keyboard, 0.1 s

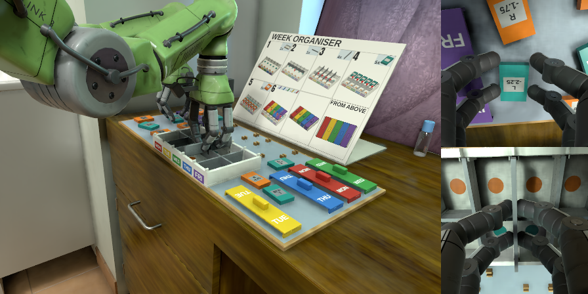R -12 256 624, 0 100 -1, -60 1 80, 0, tips 18 -6 146, 18 7 146, -18 7 146, -18 -6 146. L -115 274 880, -1 100 0, -87 -1 -49, 27, tips 19 22 147, 18 -22 147, -18 -22 147, -18 22 146. Base. Camera 309, 2 39 92, 100 -4 0

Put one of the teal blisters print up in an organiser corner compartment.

R> f5
